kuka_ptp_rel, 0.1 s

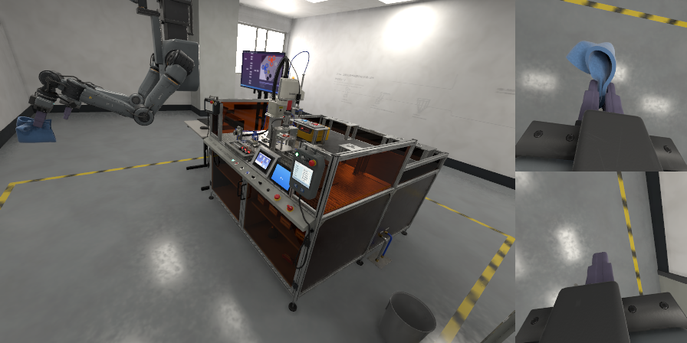R joints 30 -13 29 84 -49 -89 -65, 636 -210 368, 42 29 -86, 91 -6 42, 0. L joints 34 -1 -1 87 -9 -95 9, 672 224 445, 44 0 -90, 0 -100 0, 11. Torso joints 618. Base. Camera 385 1532 777, -52 -73 -44, -84 53 10

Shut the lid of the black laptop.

R: PTP_REL {A1 -0.01, A2 -0.02, A3 0.09, A4 0.05, A5 -0.05, A6 -0.06, A7 -0.05}
L: PTP_REL {A1 -0.06, A2 -0.03, A3 -0.04, A4 0.05, A5 0.02, A6 -0.01, A7 0.03}
L: GRIP(6.8)
SET_base({forward -2.5, left -32.0, turn_left -2.96})
